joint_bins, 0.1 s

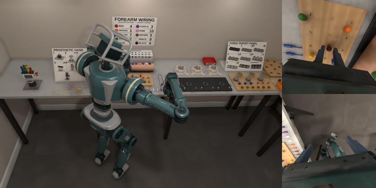R joints 91 91 -84 136 -85 95 -90, 290 -343 1023, 0 0 -100, -71 -70 0, 110. L joints 68 41 -87 97 -108 81 5, 457 178 845, 0 0 -100, 79 62 0, 28. Torso joints 425. Base. Camera -728 -755 2120, 60 38 -71, 59 -81 6

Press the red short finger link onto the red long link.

128 128 128 128 128 128 128 255 127 128 128 128 128 127 128 64 128 128 128 128
